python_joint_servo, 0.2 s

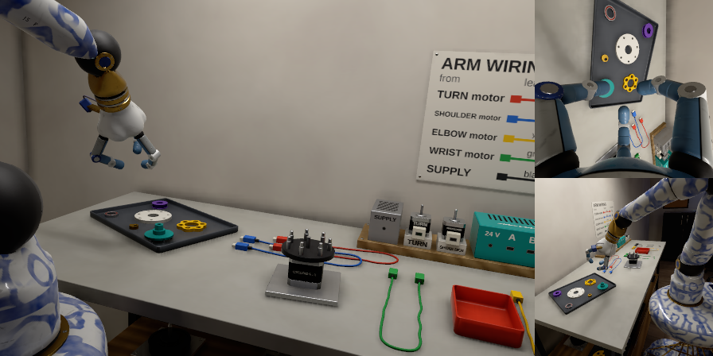R joints 87 -28 65 132 56 37 4, 474 -51 168, 55 -9 -83, 39 -85 35, 41, tips 0 -29 133, 24 14 133, -25 14 133. Torso joints 485. Base. Camera -427 -305 346, 98 -2 -21, -1 -100 6
arm.servo_j([1.526, -0.497, 1.138, 2.298, 0.974, 0.644, 0.065])
arm.gripper.move(0.041)
arm.move_thumb(0.000, -0.029, 0.133)
arm.move_index(0.024, 0.014, 0.133)
arm.move_middle(-0.025, 0.014, 0.133)
torso.move(0.485)
base.move(0.000, 0.000, 0.000)

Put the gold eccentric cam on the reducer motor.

arm.servo_j([1.692, -0.444, 1.351, 2.217, 0.823, 0.661, 0.008])
arm.gripper.move(0.034)
arm.move_thumb(0.000, -0.026, 0.133)
arm.move_index(0.020, 0.011, 0.132)
arm.move_middle(-0.020, 0.011, 0.133)
